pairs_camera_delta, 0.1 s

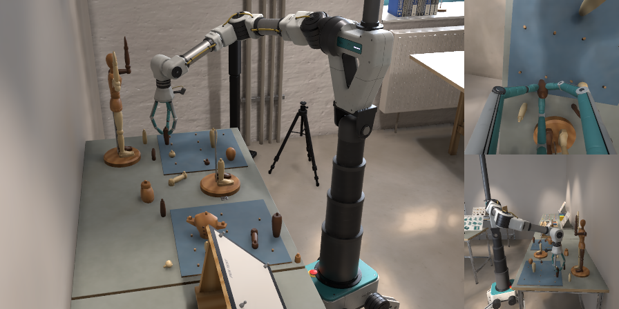R -279 -99 2296, -1 88 48, -15 47 -87, 19, tips 0 -13 198, 14 8 199, -15 9 199. Base. Camera 1050, 0 -88 -47

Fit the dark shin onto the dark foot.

position x=+0 y=-4 z=-3 grip=-15 thumb thumb_x=+0 thumb_y=+14 thumb_z=-5 index index_x=-20 index_y=-11 index_z=-8 middle middle_x=+20 middle_y=-13 middle_z=-8 | base forward=+0 left=+0 turn_left=+0.0
